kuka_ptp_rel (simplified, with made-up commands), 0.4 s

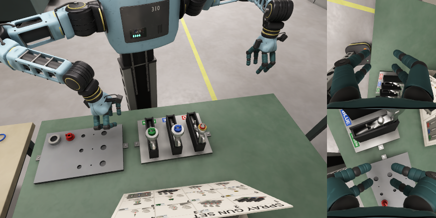R joints 92 85 -101 135 -94 66 -99, 374 -235 142, 16 25 -95, 85 -52 0, 35, tips 19 -26 110, 19 25 109, -19 25 110, -19 -25 110. L joints 62 96 -56 121 -86 90 21, 380 400 216, 9 -1 -100, 99 -9 9, 49, tips 19 33 131, 19 -33 131, -19 -33 131, -19 33 131. Torso joints 770. Base. Camera 830 -237 715, -59 26 -77, 40 92 1

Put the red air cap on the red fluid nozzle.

R: PTP_REL {A1 -3.68, A2 17.12, A3 -4.21, A4 -1.80, A5 2.00, A6 -4.14, A7 -23.67}
R: GRIP(34.6)
L: PTP_REL {A1 0.05, A2 -0.13, A3 0.07, A4 -0.11, A5 0.00, A6 0.16, A7 0.01}
L: GRIP(49.4)
